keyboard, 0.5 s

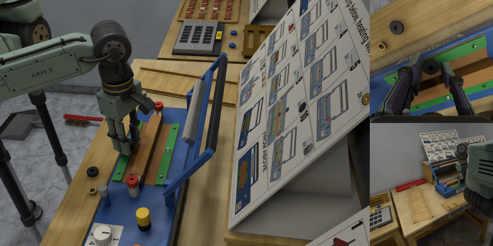R -150 569 624, 0 100 0, 55 0 83, 34. Base. Camera 660, -2 64 77, 100 4 0

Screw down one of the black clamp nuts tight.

> a1 w1 q10
